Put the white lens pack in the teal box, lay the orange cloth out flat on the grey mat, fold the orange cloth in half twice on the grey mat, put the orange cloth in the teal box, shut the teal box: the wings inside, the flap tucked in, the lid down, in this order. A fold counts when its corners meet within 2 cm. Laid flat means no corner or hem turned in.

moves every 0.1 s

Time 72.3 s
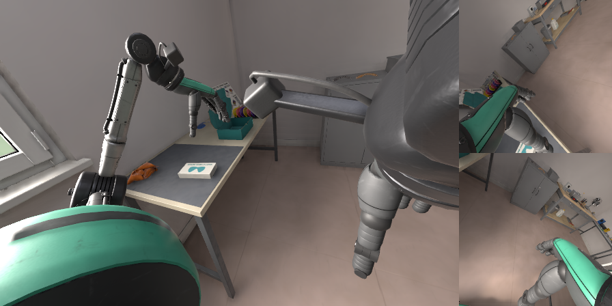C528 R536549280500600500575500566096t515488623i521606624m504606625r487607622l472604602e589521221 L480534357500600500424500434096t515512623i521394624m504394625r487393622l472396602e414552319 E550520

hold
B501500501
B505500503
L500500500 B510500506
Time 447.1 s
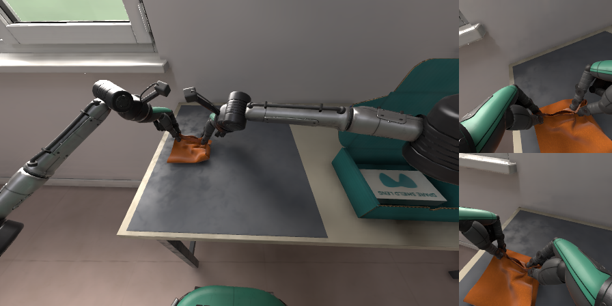C548 R478591347451587495507509599000t516539625i526550626m508549627r490543556l478542551e577536288 L455590351533594488503487401000t516461626i519448626m507455562r490457556l478458551e395568263 E503534

R501500500497500500500 L502501500497500499500
R500500500498499500500 L500501500498500500500
L500500500499500500500
hold
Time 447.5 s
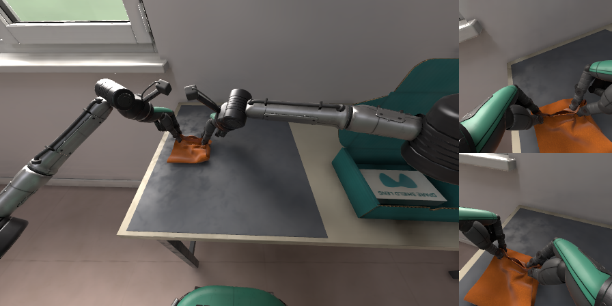C548 R478591347451587492507512599000t516539625i526550626m508549627r490543556l478542551e577536288 L455591351533593486503484401000t516461626i519448626m507455562r490457556l478458551e396568264 E503534

hold
Ri494488495 Li500515494
Rt500514494i497499499m498498496r500499502l500500501 Lt500492497i499505498m500501503r500501502l500501501
Rt499490499i501516501m499517500r500498506l500499503 Lt499513500i497481502m500502507r500501504l501501503
Rt499473500i501527501m500531500r500497507l501498507 Lt501523499i499471500m500500508r500503507l501503506
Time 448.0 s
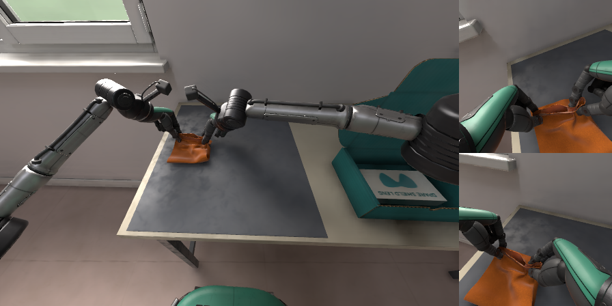C548 R478591347451587492507512599004t516538624i525557626m507557626r490541559l478541553e577536288 L455591351533593486503484401001t515465626i516441627m507456567r490458559l478459553e396569264 E503534

Rt499466500i501530499m499529500r500499507l501498506 Lt500530498m500500509r500502508l501502507
Rt500476500i499520499m499521499 Lt500521498i499482498m500500505
Rt500490499i498510499r500501503l500500502 Lt500510499m500501503
Rr500500502l500500502 Ll500500501
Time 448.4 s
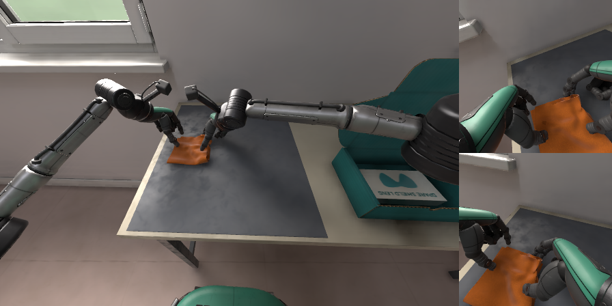C548 R478591347451587493507512599059t515509625i524583626m506584626r490540565l479539559e577536288 L455591351533593486503484401039t515490624i515417625m507457574r490460565l479461559e396569264 E503534

Ri499501500 Li500499500r500500501
hold
Rt500501500
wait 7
R501499501
R501498504501500500500
R501497506503500500500e499496501
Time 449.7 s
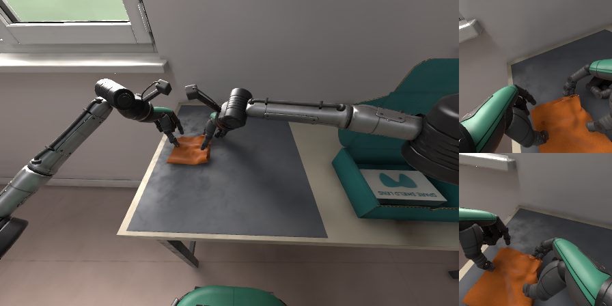C548 R479591347451587493506512599059t515510624i523584626m506584625r490540566l479539560e577536288 L455591351533593486503484401039t515490625i515416625m507457574r490460566l479461559e396569264 E503534

R501496507504500499500
R501494507504500499500
R501492506504499499500
R501492504504499499500
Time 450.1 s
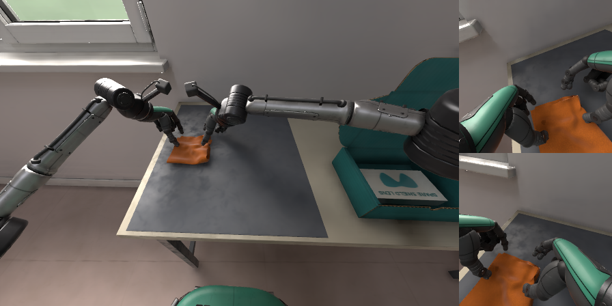C548 R479588350452588498506506600059t515510624i523584626m506584625r490540566l479539560e577534288 L455591351533593486503484401039t515490625i515416625m507457574r490460566l479461559e396568264 E503534

R502492502504499499500
R503491500504499499500
R504489500503500499500
R504489501503500499500
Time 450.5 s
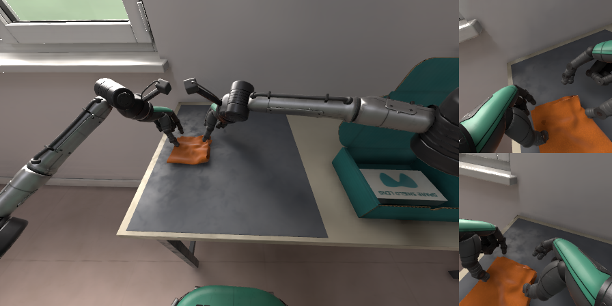C548 R480584351454589502505500600059t515510624i523584626m506584625r490540566l479539560e578533287 L455591351533593486503484401039t515490625i515416625m507457574r490460566l479461559e396568264 E503534

R504491501
R504493501502499500500
R503494500
R501496499
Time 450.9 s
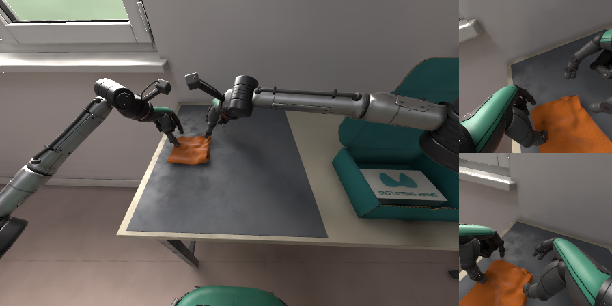C548 R482581352454589505504497600059t515510624i523584626m506584625r490540566l479539560e580532287 L455591351533593486503484401039t515490625i515416625m507457574r490460566l479461559e396568264 E503534

hold
R500499500
hold
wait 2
R500499498501499499500 L500498499
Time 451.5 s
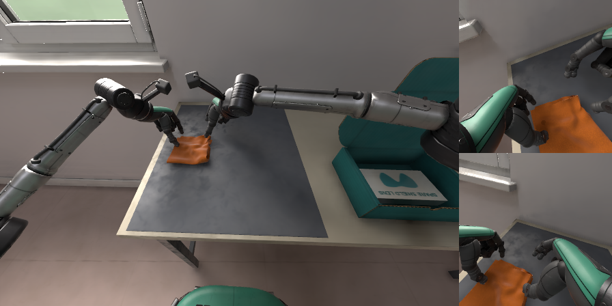C548 R482581352454589505504497600059t515510624i523584626m506584625r490540566l479539560e580531287 L455591351533593486503484401039t515490625i515416625m507457574r490460566l479461559e396568264 E503534

R501498495502498499500 L501497498
R502497492503496499500 L501496498499501501500
R502496490504494499500e508494497 L501496497
R502496487505493498500 L502496497499501501500
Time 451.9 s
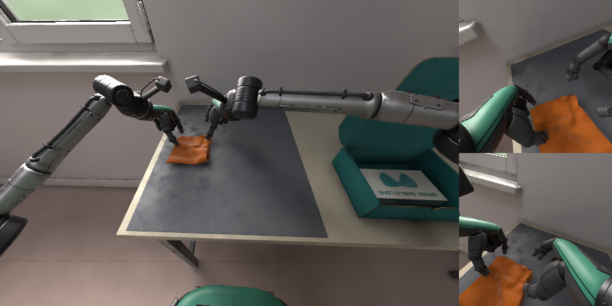C548 R483579348455589506497492600059t515510624i523584626m506584625r490540566l479539560e582530286 L456589350532593485502483401039t515490625i515416626m507457574r490460566l479461559e396568265 E503534

R502497485505492497500 L503496496498501502500
R502497485506492498500 L503496496498501502500
R503497485506492498500 L503497496498501502500
R502498484505491498500 L503498496498501502500
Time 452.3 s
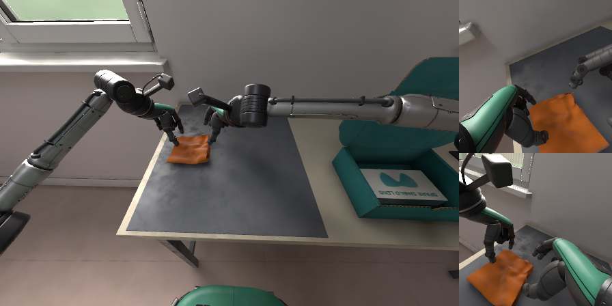C548 R484578341458590509484483597059t515510624i523584626m506584625r490540566l479539560e587529284 L457588348529594481501480402039t515490625i515416626m507457574r490460566l479461559e397567266 E503534

R502498484505491498500 L503499496498501502500
R501500484505492498500 L503500496498501502500
R501501484506492498500 L502500496498501502500
R501503484506491498500 L502499496498501502500
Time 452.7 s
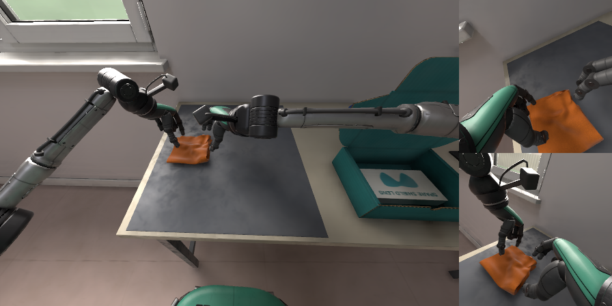C548 R485578335459591512472475593059t515510624i523584626m506584625r490540566l479539560e592530281 L458588346526594478500477403039t515490625i515416626m507457574r490460566l479461559e398567268 E503534

R500504484505491498500e508500495 L502499497
R499506484505492499500 L501500498499501501500
R499506484506492499500 L501502499499501501500
R500507485505492499500 L501504499
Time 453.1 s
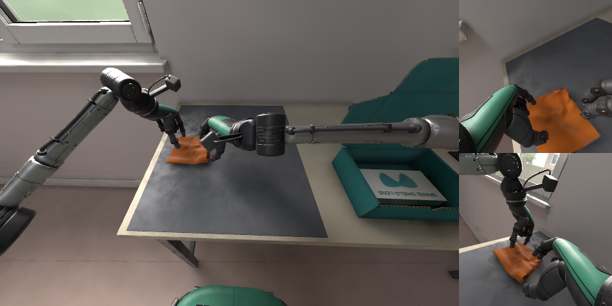C548 R484581328460590514460469586059t515510624i523584626m506584625r490540566l479539560e595531279 L459589345524594476500476403039t515490625i515416626m507457574r490460566l479461559e399567268 E503534

R500505488504493499500 L501504500
R500504491503495499500 L500504500
R500503494502497499500 L500503499
R500501496
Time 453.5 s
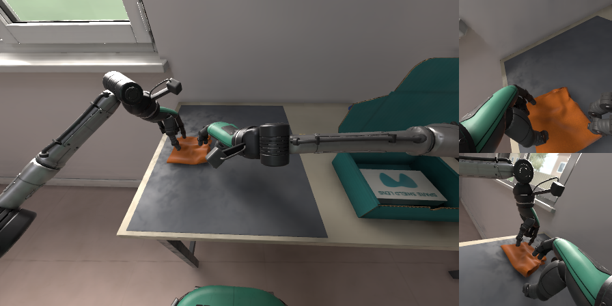C548 R484583325460590515454466582059t515510624i523584626m506584625r490540566l479539560e597533278 L459590345524594476500476403039t515490625i515416626m507457574r490460566l479461559e399567268 E503534

hold
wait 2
L500500500
L500501500
hold
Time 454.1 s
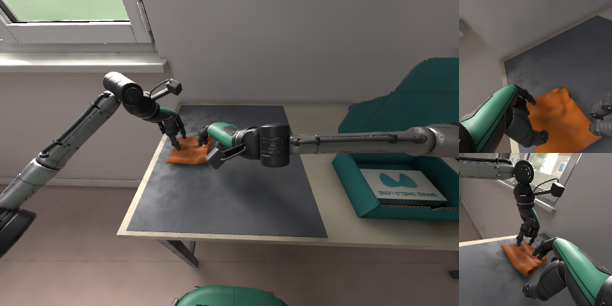C548 R485583324460590515454466582059t515510624i523584626m506584625r490540566l479539560e597533278 L459591345524594476500476403039t515490625i515416626m507457574r490460566l479461559e399567268 E503534

L500501500
L500501500
L500502499
hold
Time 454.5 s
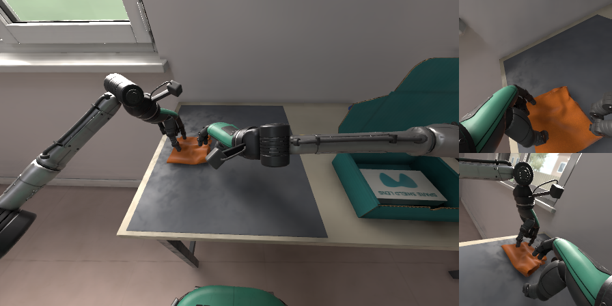C548 R484583324460590515454466582059t515510624i523584626m506584625r490540566l479539560e597533278 L459591345524594476500476403039t515490625i515416626m507457574r490460566l479461559e399568267 E503534

hold
L500501500
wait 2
L499500499
L498501499
L497501499
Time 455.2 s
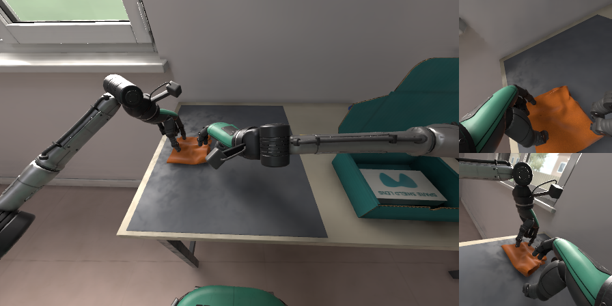C548 R484583324460590515454466582059t515510624i523584626m506584625r490540566l479539560e597533278 L458592345524594477499476403039t515490625i515416626m507457574r490460566l479461559e398568267 E503534

L496500499
L496501499
L497501499
L497501499
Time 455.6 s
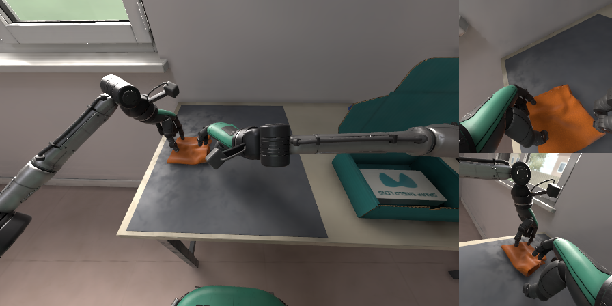C548 R484583324460590515454466582059t515510624i523584626m506584625r490540566l479539560e597533278 L457592345524594477499476403039t515490625i515416626m507457574r490460566l479461559e397567266 E503534

L497501499
L497501499
L497501499
hold
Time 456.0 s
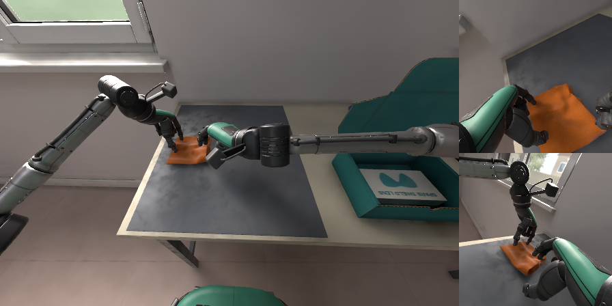C548 R484583324460590515454466582059t515510624i523584626m506584625r490540566l479539560e597533278 L456592345525594477499476403039t515490625i515416626m507457574r490460566l479461559e397567266 E503534

hold
hold
L499498500
L499495500i499499499
L499492500500500500500
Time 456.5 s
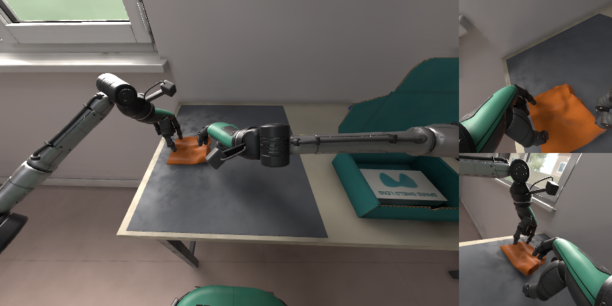C548 R484583324460590515454466582059t515510624i523584626m506584625r490540566l479539560e597533278 L455590344524594477500476403039t515490625i515416625m507457574r490460566l479461559e397567266 E503534

L500489499501500500500
L498487498503501499500i501500501
L496486497505502498500
L494488496505502498500
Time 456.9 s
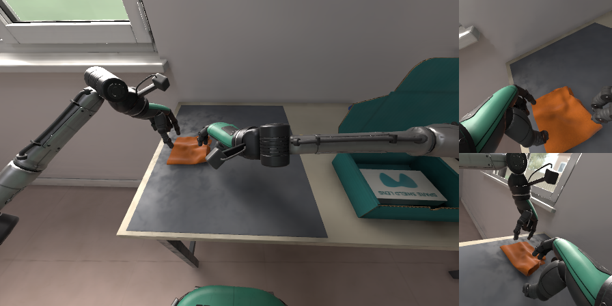C548 R484583324460590515454466582059t515510624i523584626m506584625r490540566l479539560e597533278 L454585344526595481497481402039t515490625i515416626m507457574r490460566l479461559e395566265 E503534

L494489495504501499500i500501500
L495492496503501499500
L497494498502501499500
L498497499
